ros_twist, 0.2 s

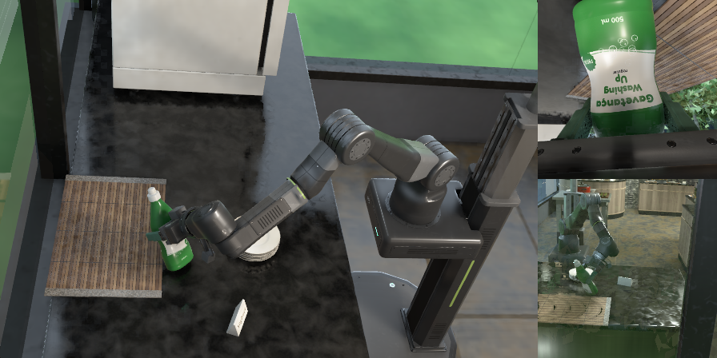R 789 186 98, 49 -52 -70, 73 68 1, 78. Camera 813 1412 1467, -15 -71 -69, -99 9 13

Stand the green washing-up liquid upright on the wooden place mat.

twist: {linear: {x: -0.033, y: 0.032, z: 0.020}, angular: {x: -0.34, y: -0.31, z: 0.00}}
gripper: {position: 0.068}
